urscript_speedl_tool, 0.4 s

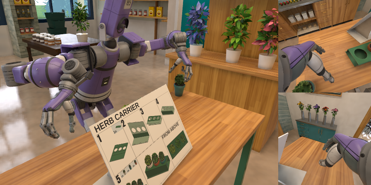R -239 386 574, 25 89 -38, -66 -13 -74, 39, tips 15 20 124, 21 74 125, 4 74 125, -13 75 121. L 232 398 1175, -39 91 -11, -73 -24 64, 96, tips 15 10 123, 24 -102 126, 6 -104 126, -10 -40 66. Base. Camera 588, 0 40 92, 100 -1 0

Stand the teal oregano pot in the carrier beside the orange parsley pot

speedl(in_tool([0.000, 0.000, 0.000, 0.00, 0.00, 0.00]), a=5) # right
rq_move(150) # right
set_thumb([0.000, 0.000, 0.000]) # right
set_index([0.000, 0.000, 0.000]) # right
set_middle([0.000, 0.000, 0.000]) # right
set_ring([0.000, 0.000, 0.000]) # right
speedl(in_tool([-0.216, 0.074, -0.047, 0.30, 0.16, -0.11]), a=5) # left
rq_move(0) # left
set_thumb([0.000, 0.000, 0.000]) # left
set_index([0.000, 0.000, 0.000]) # left
set_middle([0.000, 0.000, 0.000]) # left
set_ring([0.000, 0.000, 0.000]) # left
set_base([0.000, 0.000, 0.000])
